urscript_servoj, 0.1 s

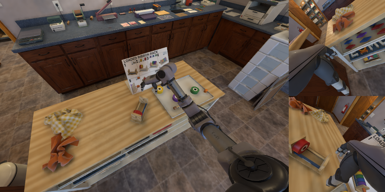R joints 29 35 92 55 -89 -23, 571 -418 156, -3 4 -100, 86 51 0, 84, tips 15 -3 124, 25 96 125, 5 97 125, -15 97 122, -38 95 106. L joints -34 50 127 19 -50 37, 352 400 25, 0 0 -100, -100 0 0, 96, tips 15 12 123, 26 -105 124, 5 -106 125, -16 -106 122, -40 -102 103. Torso joints 400. Base. Head -42 52. Camera 216 -50 746, 46 -41 -79, -67 -74 0
servoj([0.5092, 0.6137, 1.6028, 0.9599, -1.5451, -0.4076]) # right
rq_move(31) # right
set_thumb([0.015, -0.003, 0.124]) # right
set_index([0.025, 0.096, 0.125]) # right
set_middle([0.005, 0.097, 0.125]) # right
set_ring([-0.015, 0.097, 0.122]) # right
set_little([-0.038, 0.095, 0.106]) # right
servoj([-0.6020, 0.8782, 2.2085, 0.3249, -0.8742, 0.6393]) # left
rq_move(0) # left
set_thumb([0.015, 0.012, 0.123]) # left
set_index([0.026, -0.105, 0.124]) # left
set_middle([0.005, -0.106, 0.125]) # left
set_ring([-0.016, -0.106, 0.122]) # left
set_little([-0.040, -0.102, 0.103]) # left
set_torso([0.400])
set_base([0.000, 0.000, 0.0000])
set_head([-0.7331, 0.9085])

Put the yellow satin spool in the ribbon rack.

servoj([0.4748, 0.6329, 1.6345, 0.8712, -1.4817, -0.4676]) # right
set_index([0.025, 0.097, 0.125]) # right
set_middle([0.005, 0.096, 0.125]) # right
set_ring([-0.016, 0.097, 0.122]) # right
set_base([0.000, 0.000, -0.0002])
